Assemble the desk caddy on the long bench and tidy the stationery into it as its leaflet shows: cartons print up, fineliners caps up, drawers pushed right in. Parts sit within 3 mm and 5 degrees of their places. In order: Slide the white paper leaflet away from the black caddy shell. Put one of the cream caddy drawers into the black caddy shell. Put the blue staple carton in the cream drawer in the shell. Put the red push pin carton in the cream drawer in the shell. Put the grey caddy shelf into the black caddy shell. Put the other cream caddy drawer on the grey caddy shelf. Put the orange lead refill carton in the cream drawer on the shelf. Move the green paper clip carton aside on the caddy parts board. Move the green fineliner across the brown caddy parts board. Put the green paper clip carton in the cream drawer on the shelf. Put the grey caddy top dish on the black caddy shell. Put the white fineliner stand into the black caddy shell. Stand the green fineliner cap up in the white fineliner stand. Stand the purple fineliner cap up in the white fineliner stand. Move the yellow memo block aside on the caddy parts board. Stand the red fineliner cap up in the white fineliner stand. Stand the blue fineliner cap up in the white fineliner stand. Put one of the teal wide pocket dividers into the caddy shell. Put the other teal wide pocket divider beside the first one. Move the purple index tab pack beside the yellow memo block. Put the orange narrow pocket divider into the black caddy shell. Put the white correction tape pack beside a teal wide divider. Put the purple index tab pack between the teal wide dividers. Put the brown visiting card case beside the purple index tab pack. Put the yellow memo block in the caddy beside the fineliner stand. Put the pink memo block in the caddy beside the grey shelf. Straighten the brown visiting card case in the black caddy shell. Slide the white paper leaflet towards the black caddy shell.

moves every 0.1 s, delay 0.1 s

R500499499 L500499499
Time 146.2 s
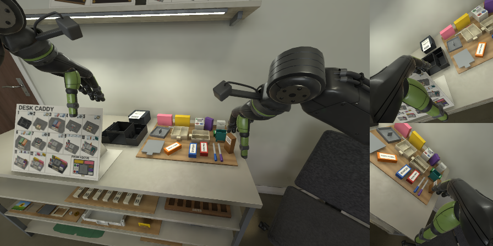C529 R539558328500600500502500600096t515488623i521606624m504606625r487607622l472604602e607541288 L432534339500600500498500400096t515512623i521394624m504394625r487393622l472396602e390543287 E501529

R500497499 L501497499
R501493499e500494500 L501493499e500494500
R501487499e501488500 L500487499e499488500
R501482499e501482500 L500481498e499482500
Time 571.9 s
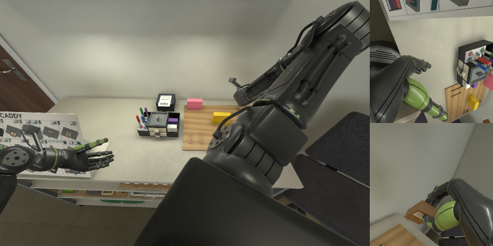C547 R596601400535575557578443527020t515528624i524562625m507563625r490543556l478541551e578519326 L426610318584520551528404492096t515512623i521394624m504394625r487393622l472396602e401586215 E442547

R445489513499488516500e517512485
R441491508496487510500
R439493507493486507500
R440496508492486505500
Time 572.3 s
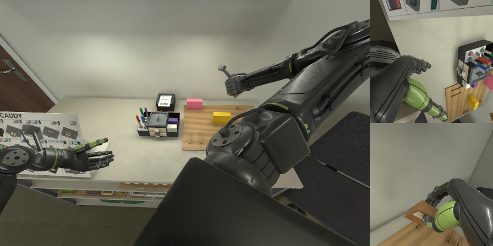C547 R571597405507581558582462543020t515528624i524562625m507563625r490543556l478541551e586524319 L426609319584520551528404492096t515512623i521394624m504394625r487393622l472396602e401586215 E442547

R441496507492485503500
R442495506492485503500
R442494501491484502500
R443496496490483499500e488505516
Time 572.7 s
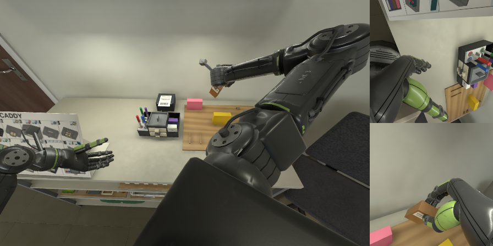C547 R541596408490589544569475567020t515528624i524562625m507563625r490543556l478541551e582528326 L426609318584520551528404492096t515512623i521394624m504394625r487393622l472396602e401586215 E442547

R442498488489481496500
R443500479489480494500t503517495
R444501474489480493500
R445502472489479492500
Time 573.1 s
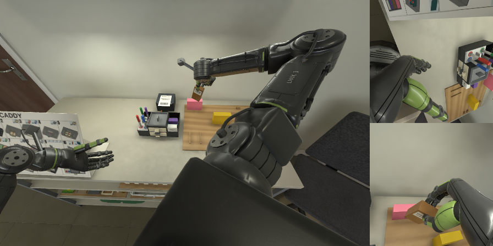C547 R515596400488596524544483588020t516528624i524562625m507563625r490543556l478541551e577532335 L426609318584520551528404492096t515512623i521394624m504394625r487393622l472396602e401586215 E442547

R445502472489479491500
R447501473489480491500
R455508478490484493500
R465519483493488495500
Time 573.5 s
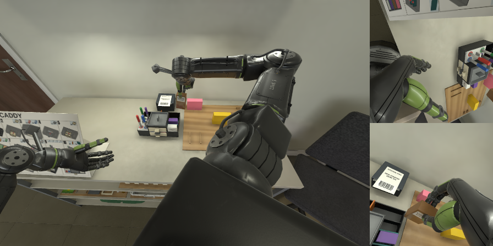C547 R494598390495600507518494598020t516528624i524562625m507563625r490543556l478541551e569544343 L426609318584520551528404492096t515512623i521394624m504394625r487393622l472396602e401586215 E442547

R478526489496492497500
R491527495
R498519498
R500508499
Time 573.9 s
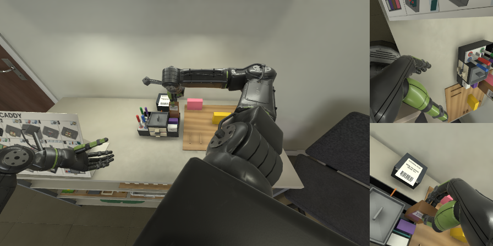C547 R487609386499600501508499600020t516528624i524562625m507563625r490543556l478541551e562557348 L426609318584520551528404492096t515512623i521394624m504394625r487393622l472396602e402586215 E442547

hold
hold
hold
R497500499501498500500t501514497i499493498m499494498
R495502500501496500500t501512498i499494499m499495498
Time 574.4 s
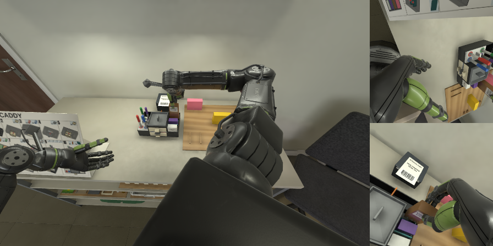C547 R486611386499600502508499600020t516528624i524562625m507563625r490543556l478541551e561557348 L426609318584520551528404492096t515512623i521394624m504394625r487393622l472396602e401586215 E442547

R497502500500497500500t500510498i499495499
Rt500509498m499496499
R501501498t500508498
R501504498i499496498m500497498
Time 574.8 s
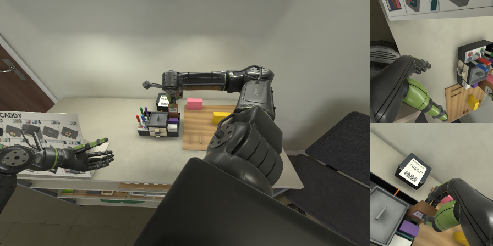C547 R485612387499600502504498600021t515527625i524563626m506563626r490543556l478541551e561558348 L426609318584520551528404492096t515512623i521394624m504394625r487393622l472396602e401586215 E442547

R500505499t501507498m500497498r500500501
R499505499i500496499l500500501
R500505499m500497499
R501505499t500507499r500499501
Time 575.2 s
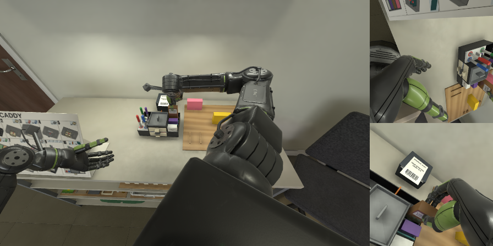C547 R485615387499600502504498600021t516527624i524563625m506563625r490543557l478541552e560559348 L426609318584520551528404492096t515512623i521394624m504394625r487393622l472396602e401586215 E442547

Ri499496499
R500500499t500506499l501499501
Ri499497499r500500501
Rm500498499
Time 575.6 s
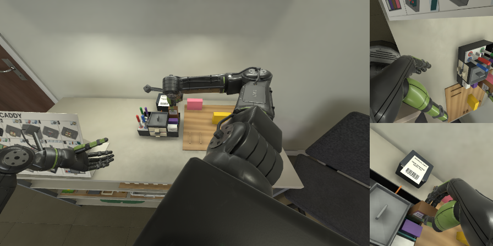C547 R485616387499600502505498600022t515526625i524563626m506563625r490542558l478541553e560559349 L426609318584520551528404492096t515512623i521394624m504394625r487393622l472396602e401586215 E442547

hold
R501499498499500502500
R502499499498501503500
hold
R501498499
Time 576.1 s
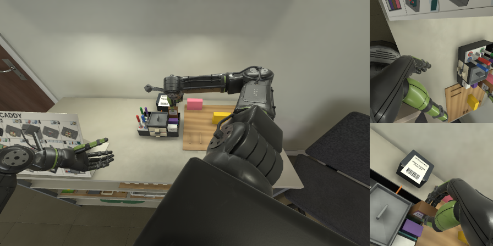C547 R485617387497600500505500600022t515527625i524563625m506563625r490542558l479541553e561558348 L426609318584520551528404492096t515512623i521394624m504394625r487393622l472396602e401586215 E442547

R501500499
R501503499
R501504499
R501504498
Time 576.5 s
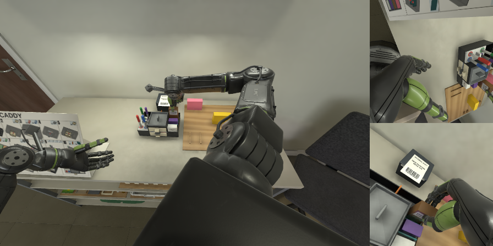C547 R485618387496600500505500600022t515527625i524563625m506563625r490542558l479541553e561558348 L426609318584520551528404492096t515512623i521394624m504394625r487393622l472396602e401586215 E442547

R501502498
hold
hold
R500504498
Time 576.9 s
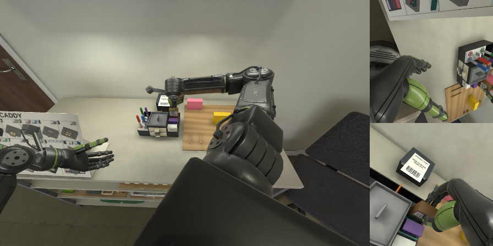C547 R486619387496600500505500600022t515527625i524563625m506563625r490542558l479541553e561558348 L426609318584520551528404492096t515512623i521394624m504394625r487393622l472396602e401586215 E442547

R499509498
R499512498499500500500
R499513498
R499513498
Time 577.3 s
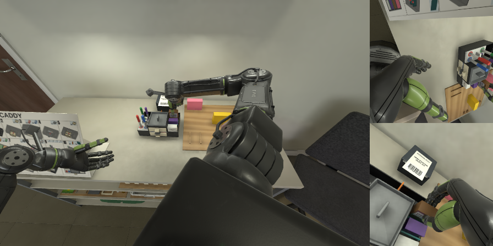C547 R485624387496600499505501600022t515527625i524563625m506563625r490542558l479541553e560561348 L426609318584520551528404492096t515512623i521394624m504394625r487393622l472396602e401586215 E442547

R499511497
R500506498
hold
hold
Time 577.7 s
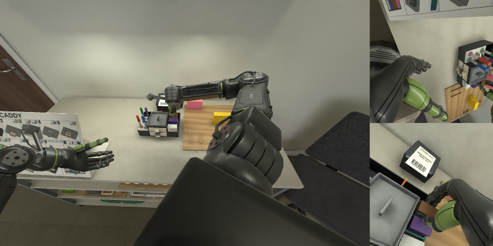C547 R485628387496600499505501600022t515527625i524563625m506564625r490542558l479541553e560562349 L426609318584520551528404492096t515512623i521394624m504394625r487393622l472396602e401586215 E442547

hold
Rt500505499i500497499m500498500
Rt500502500i500499500m500499500
Rt500499500i500501500m500501500
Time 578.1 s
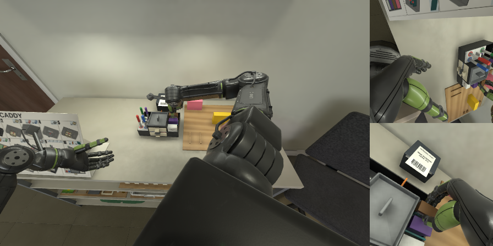C547 R485628387496600499505502600022t515527625i524563625m506564625r490542558l479541553e560563349 L426609319584520551528404492096t515512623i521394624m504394625r487393622l472396602e401586215 E442547

Rt500497500i500503500m500503500
Rt500495500i500505500m500505500
Rt500494500i500507500m500506500r500500502l500499502
Ri500505500l500499504
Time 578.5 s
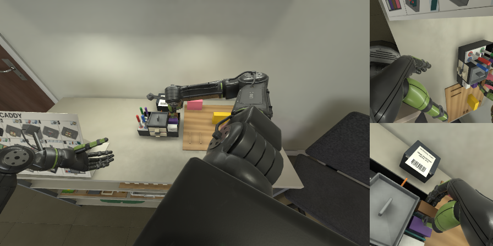C547 R485628387496600499505501600030t515524624i524568626m506569626r490542559l479540553e560562349 L426609319584520551528404492096t515512623i521394624m504394625r487393622l472396602e401586215 E442547

Rt500495500
R500498498r500500502l500500503
R500491498
R500482499r499500502l500500502
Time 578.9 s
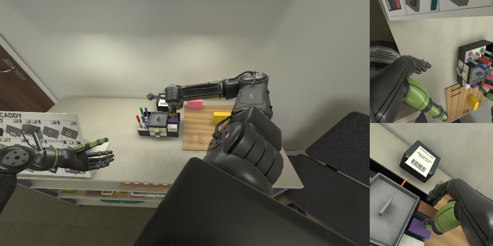C547 R485627387496600499505502600037t515519624i524571626m506571626r490542562l478540557e560562348 L426609318584520551528404492096t515512623i521394624m504394625r487393622l472396602e401586215 E442547

R500476499t500503500r499500502
R500476498
R500485498r500500502l501500501
R500495498
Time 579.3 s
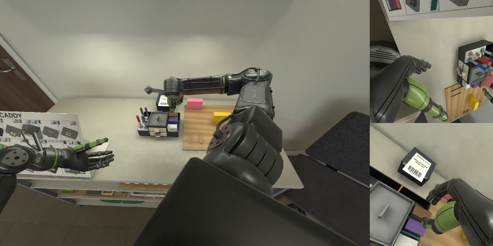C547 R484619387496600499505501600035t515522624i524571626m506571626r490542563l478539559e561560348 L426609318584520551528404492096t515512623i521394624m504394625r487393622l472396602e401586215 E442547

Rt500501500r500499501
Rr500499501
Rr500499501
Rt500493501i500509500m500504500r500499502
Rt498474500i500528497m500520499r500500514l500499506
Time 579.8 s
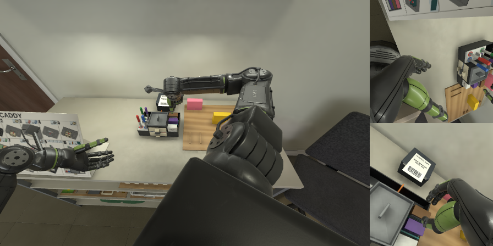C547 R484619386496600499505501600034t515523624i524571626m506571626r490541565l479539560e561559348 L426609318584520551528404492096t515512623i521394624m504394625r487393622l472396602e401586215 E442547

Rt499457493i498547488m499539494r497525542l499506529
Rt500455486i497544484m498545488r496566545l494538544
Rt499467484m498536485r497581525l491579523
Rt498482488i498515491m498520490r501561500l492575498
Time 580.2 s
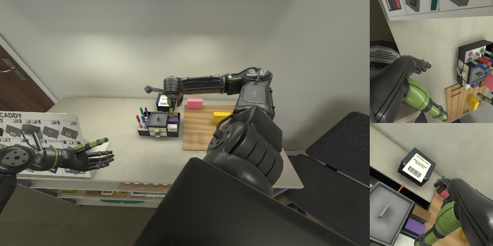C547 R484619386496600499505501600096t514472614i522623612m505619615r486598616l473576606e561559348 L426609318584520551528404492096t515512623i521394624m504394625r487393622l472396602e401586215 E442547

Rt501493493m499511493l495547479
Rt502496496r501514493l499515486
Ri500501499l500506493
R500498499l501502498
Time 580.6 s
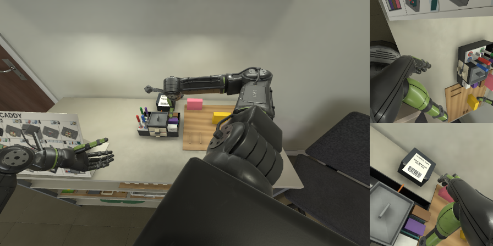C547 R484619386496600499505501600096t515464607i521630607m504630609r488628607l469623586e561559348 L426609318584520551528404492096t515512623i521394624m504394625r487393622l472396602e401586215 E442547

Rr500501499l500502498e500507499
hold
Re500514498
Re499520497
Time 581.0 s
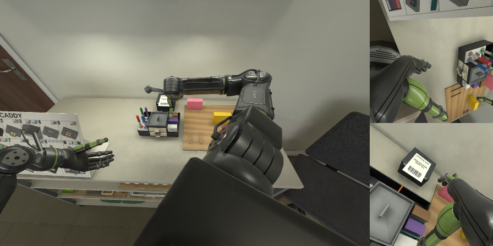C547 R484618387496600499505501600096t515463607i521630607m504630608r488631605l469625583e561561348 L426609318584520551528404492096t515512623i521394624m504394625r487393622l472396602e401586215 E442547

Re499522496
Re498526495
Re497534492
Re494539490
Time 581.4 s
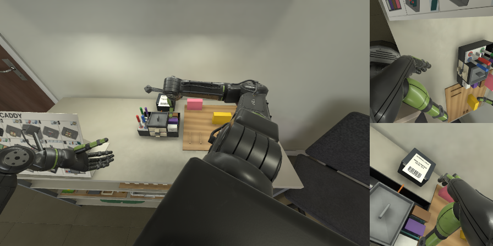C547 R484618387496600499505502600096t515463607i521630607m504630608r488631605l469625583e561570346 L426609318584520551528404492096t515512623i521394624m504394625r487393622l472396602e402586215 E442547

Re491539489
Re488540487
Re484539486
Re481538485
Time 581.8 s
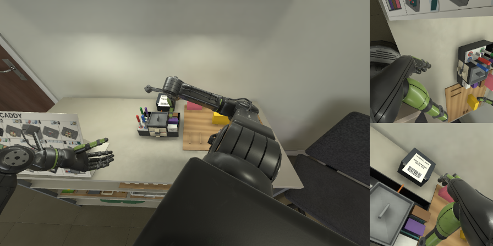C547 R484618387496600499505502600096t515463607i521630607m504630608r488631605l469625583e557587341 L426609318584520551528404492096t515512623i521394624m504394625r487393622l472396602e401586215 E442547

Re479535484
Re476533483
Re475530483
Re473527483
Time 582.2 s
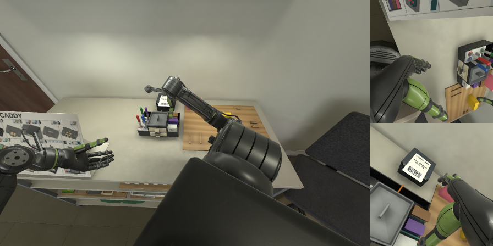C547 R484618387496600499505502600096t515463607i521630607m504630608r488631605l469625583e546607332 L426609318584520551528404492096t515512623i521394624m504394625r487393622l472396602e402586215 E442547

Re480518488
hold
hold
hold
